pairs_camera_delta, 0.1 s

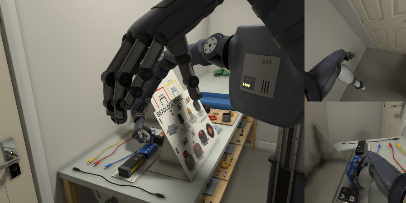R -4 192 1209, 65 72 -23, -55 24 -80, 1, tips 18 35 107, 18 57 109, 7 45 63, -10 43 56, -22 42 51. L 7 -2 326, 5 95 31, 89 -18 42, 96, tips 15 12 123, 21 -106 124, 4 -106 125, -13 -107 122, -28 -104 102. Camera 600, -4 -95 -31

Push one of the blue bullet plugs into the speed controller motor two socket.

R: position x=+0 y=+4 z=+1 grip=-1 thumb thumb_x=+1 thumb_y=+8 thumb_z=-4 index index_x=+2 index_y=-8 index_z=-4 middle middle_x=+0 middle_y=+0 middle_z=+0 ring ring_x=+0 ring_y=+0 ring_z=+0 little little_x=+0 little_y=+0 little_z=+0 | L: position x=+0 y=+0 z=+0 rotation rx=+0.0 ry=-0.1 rz=+0.0
